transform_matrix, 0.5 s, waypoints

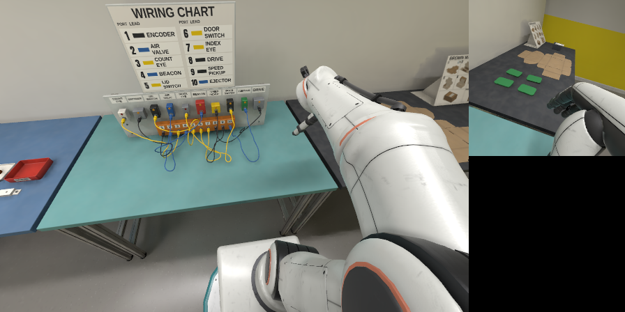R 480 -240 1071, 38 -1 -93, -3 -100 0, 136, tips 21 -15 175, 30 149 177, 5 149 178, -18 150 173, -40 147 146. Base. Head -8 49. Camera 18 145 1503, 65 -9 -75, -14 -99 0
matrix: 0.926 -0.034 0.375 0.480 -0.033 -0.999 -0.009 -0.240 0.375 -0.004 -0.927 1.071; gripper: 0.136; thumb: 0.021 -0.015 0.175; index: 0.030 0.149 0.177; middle: 0.005 0.149 0.178; ring: -0.018 0.150 0.173; little: -0.040 0.147 0.146
base: 0.000 0.000 0.000
head: -0.135 0.849

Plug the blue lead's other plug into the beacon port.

done
